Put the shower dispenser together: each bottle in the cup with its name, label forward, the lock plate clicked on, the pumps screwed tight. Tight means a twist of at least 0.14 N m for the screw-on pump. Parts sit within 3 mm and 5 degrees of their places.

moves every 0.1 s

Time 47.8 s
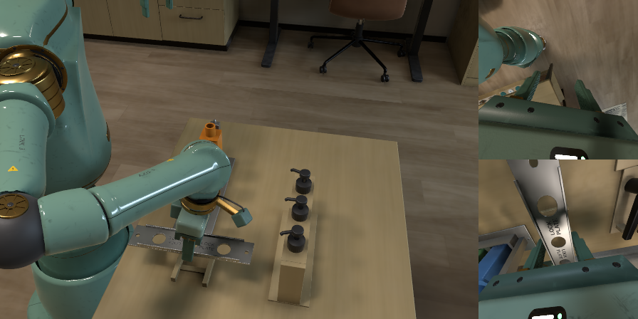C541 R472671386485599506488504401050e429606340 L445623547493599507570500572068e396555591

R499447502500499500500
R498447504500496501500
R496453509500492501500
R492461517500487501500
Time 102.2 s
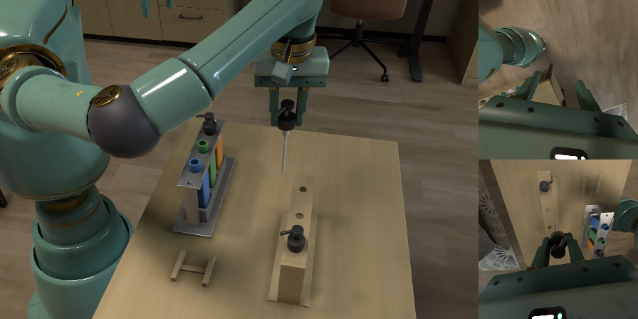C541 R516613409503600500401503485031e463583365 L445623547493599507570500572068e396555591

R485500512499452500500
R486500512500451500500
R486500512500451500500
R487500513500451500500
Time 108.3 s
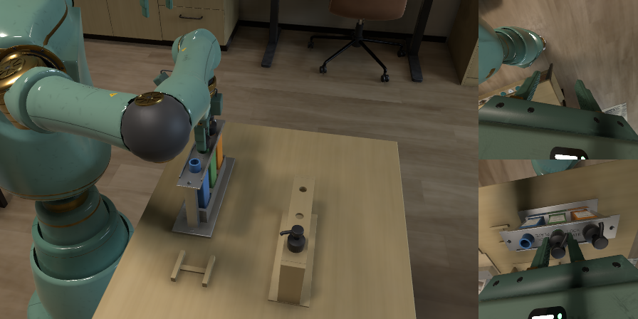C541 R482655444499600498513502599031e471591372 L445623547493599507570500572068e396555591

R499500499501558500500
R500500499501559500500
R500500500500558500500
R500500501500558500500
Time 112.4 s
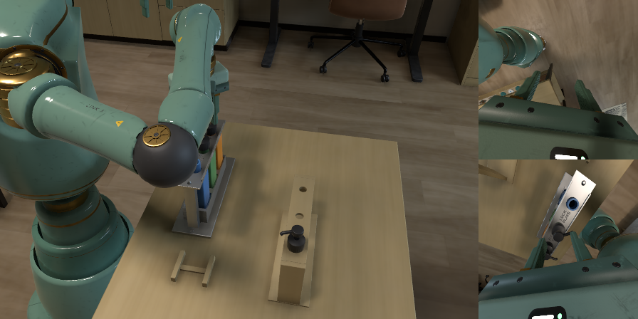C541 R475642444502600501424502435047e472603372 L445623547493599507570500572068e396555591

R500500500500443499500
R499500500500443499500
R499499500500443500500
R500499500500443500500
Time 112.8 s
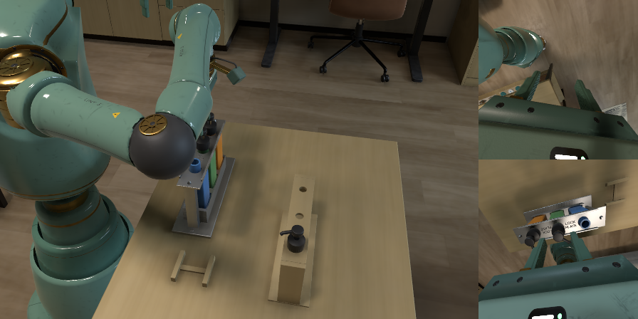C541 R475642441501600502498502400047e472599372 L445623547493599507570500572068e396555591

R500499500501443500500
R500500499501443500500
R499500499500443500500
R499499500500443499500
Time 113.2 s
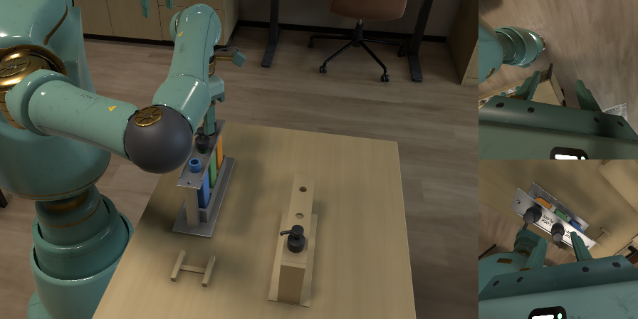C541 R478643439499600502573503432047e471595371 L445623547493599507570500572068e396555591

R499499501501443500500
R500500500500443500500
R500500499500443500500
R500499500500443500500
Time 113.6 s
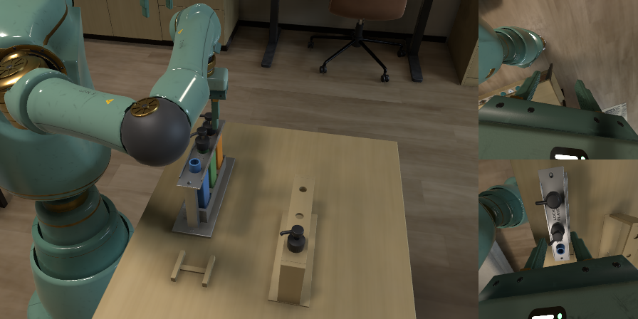C541 R481643440497600501599502510047e471592371 L445623547493599507570500572068e396555591

R500499500500443500500
R500499500501443500500
R500500500501444500500
R499500499500443500500
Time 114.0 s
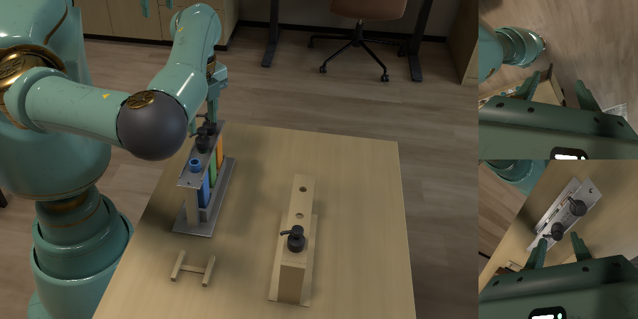C541 R482642442498600499559502581047e470589371 L445623547493599507570500572068e396555591

R499503500500444500500
R500508500500444500500
R500519500500444499500e500498501
R499527500500448499500e502503501
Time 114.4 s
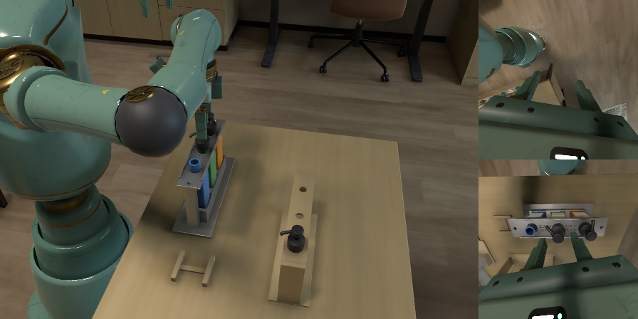C541 R482647445499600498480502598047e470588371 L445623547493599507570500572068e396555591

R499524500500459500500
R499517500500470500479
R499509500500484500500
hold
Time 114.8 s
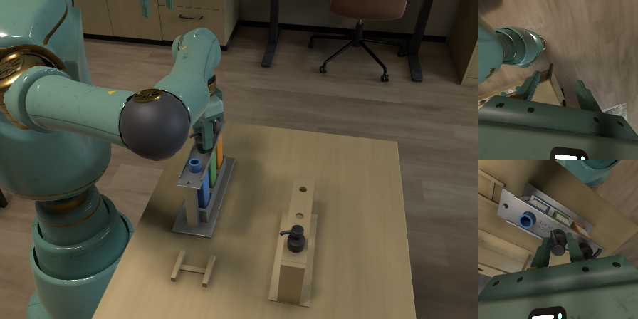C541 R480654446501600498438502579031e471590372 L444623547493599507570500572068e396555591

hold
R500503500500503500493
R499503500500513500504
R499503499500526500500
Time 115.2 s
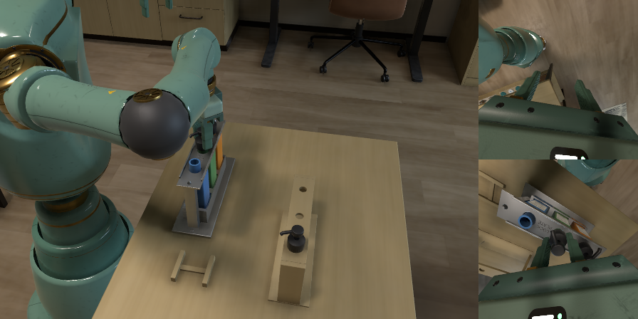C541 R480654446501600498444502583031e471590372 L444623547493599507570500572068e396555591

R500503499500540501500
R500503500500550501500
R499504500500555500500
R499504500500557500500
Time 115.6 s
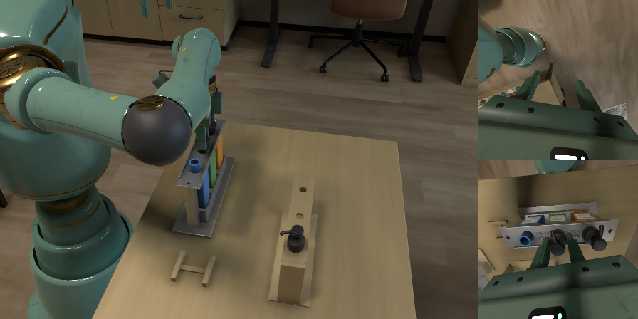C541 R482654445499600498506502600031e471593371 L445623547493599507570500572068e396555591

R499504500500557501500
R500504500501557501500
R500504500500557500500
R500504500500556500500
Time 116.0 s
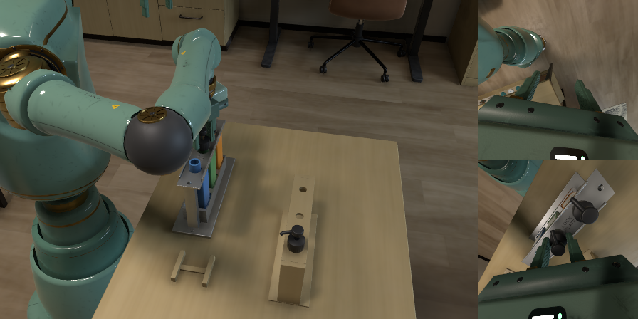C541 R482654442497600500577502564031e471597371 L444623547493599507570500572068e396555591

R500504500500557500500
R500504500500556500500
R500504500500557500500
R500503500500557501500
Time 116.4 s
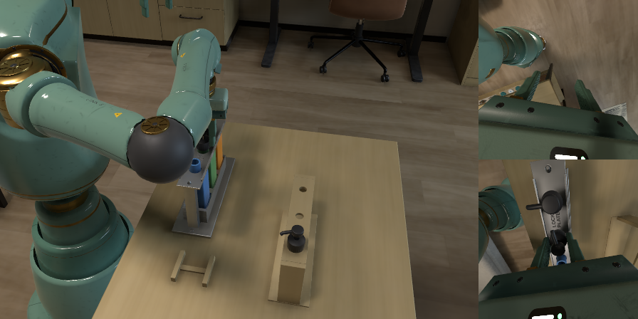C541 R480654440498600501599502488031e472601371 L444623547493599507570500572068e396555591

R500503500500556501500
R500503500500557500500e500508499
R499503500500557500500
R500503500500557500500
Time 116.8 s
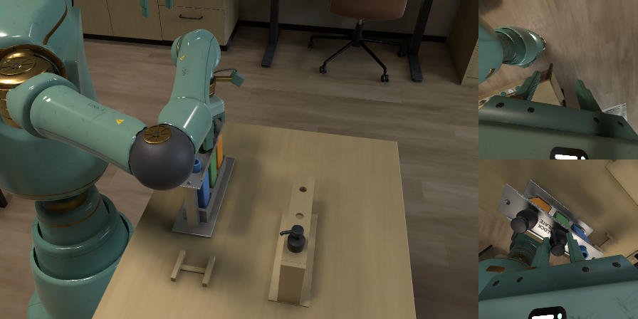C541 R477654440499600503568502426031e472604371 L444623547493599507570500572068e396555591

R500503500500556501500
R500503500500556501500
R500503500500556501500
R500503500500557500500
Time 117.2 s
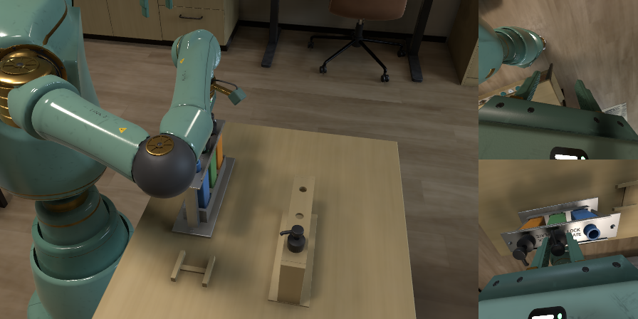C541 R475655442501600503484503401031e472609371 L444623547493599507570500572068e396555591

R500503500500557500500
R500503499500556501500
R501503499500557501500
R501503500500556501500
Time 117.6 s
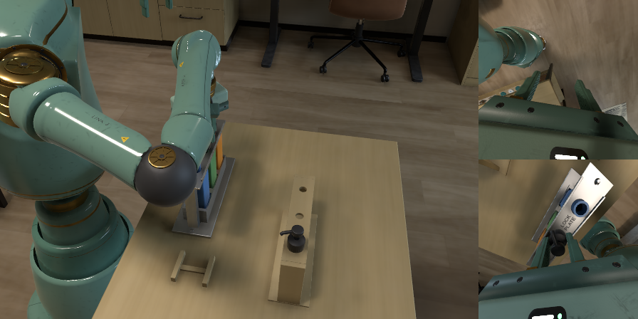C541 R475655445502600501417502445031e472614372 L444623547493599507570500572068e396555591

R500503500499555500500
R500503500499553500500
R500503499500543501500
R500503499500531501500
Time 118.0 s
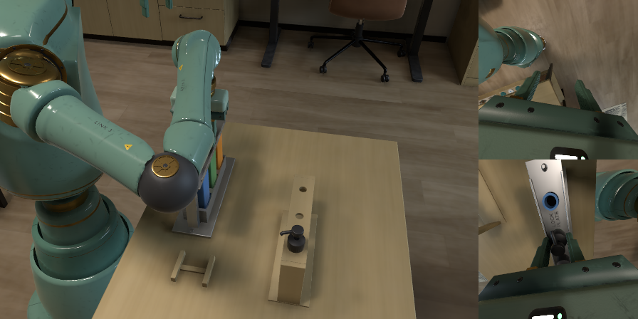C541 R477655447502600499401502513031e472618373 L445623547493599507570500572068e396555591

R500503499500517500500
hold
hold
R500503499500501500516
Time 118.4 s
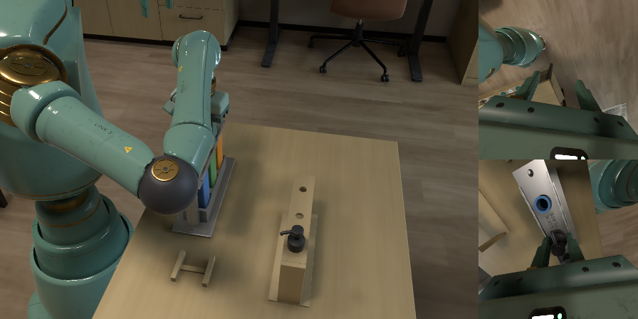C541 R478655447502600499404502527031e472619373 L444623547493599507570500572068e396555591

hold
hold
hold
R499498500500499500500
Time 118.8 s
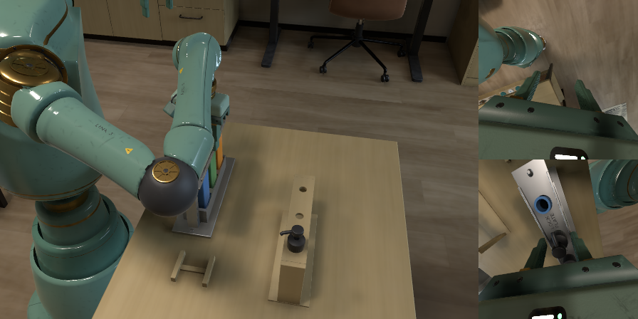C541 R478656446502600499404502527047e471620373 L445623547493599507570500572068e396555591

R499492500500489500500
R499485500500476500500
R499477500500462500500
R499472500500452500500
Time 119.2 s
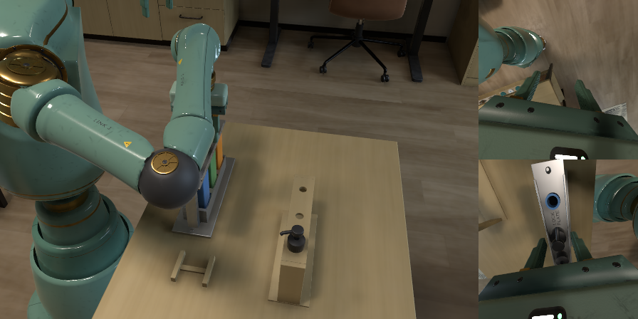C541 R476650446502600500400502494047e472614373 L445623547493599507570500572068e396555591

R499478500500448500500
R500487500500446500500
R501493500500446500500
R500497500500446500500
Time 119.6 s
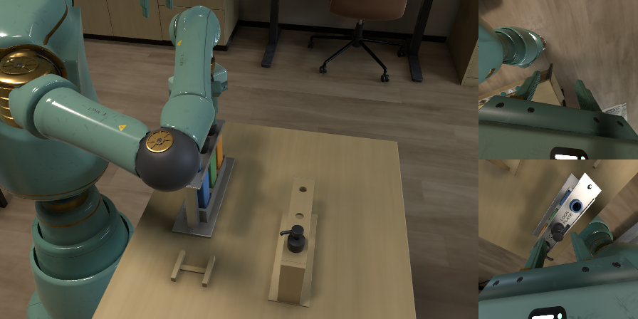C541 R475643444502600501434502425047e473605372 L445623547493599507570500572068e396555591

R500499500500447500500
R500500500501446500500
R500500500501446500500
R500500500500446499500
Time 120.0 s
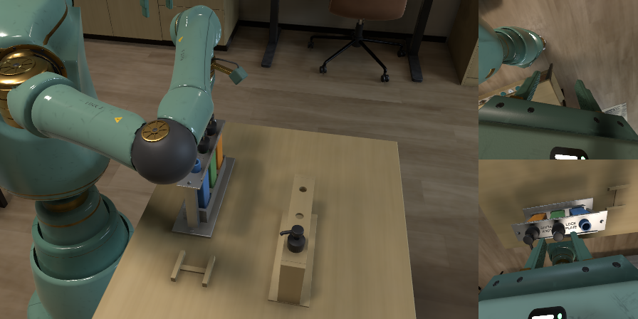C541 R476643441500600503507503400047e472601372 L445623547493599507570500572068e396555591

R500500500500446499500
R499501500500445500500
R500506500500445500500
R500513500501447500500
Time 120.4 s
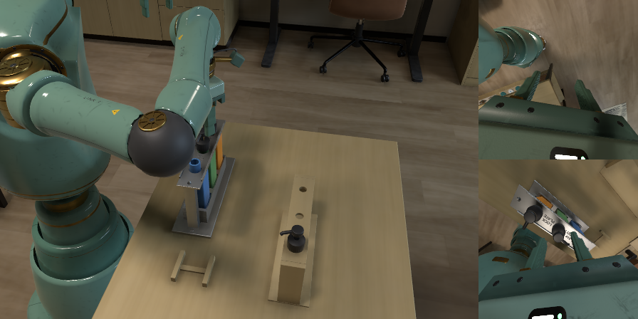C541 R478645440499600502577502436047e472598372 L445623547493599507570500572068e396555591

R500520499501448500500
R500524499500450500500
R500521499500460500500
R499514500500472500479
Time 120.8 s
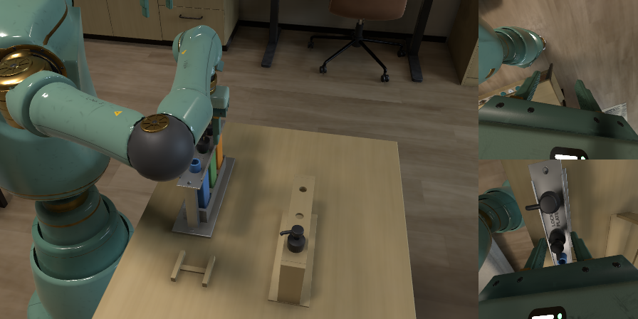C541 R481654440497600501600503500047e472599371 L445623547493599507570500572068e396555591

R499507500500486500500
hold
R500501500501500500500
R500501500501502500500
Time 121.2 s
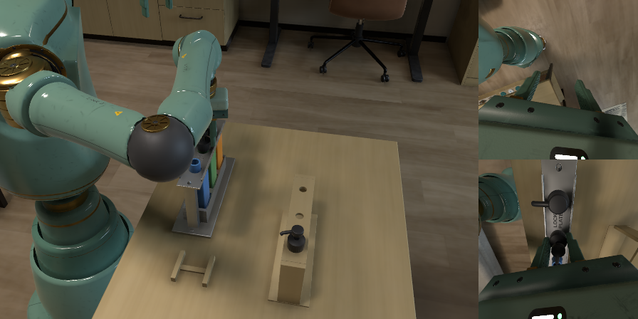C541 R481655440497600501599502513031e472600371 L445623547493599507570500572068e396555591

R500501499500512500494
R500502500500525500500
R499502500500539500500
R499502499499549500500
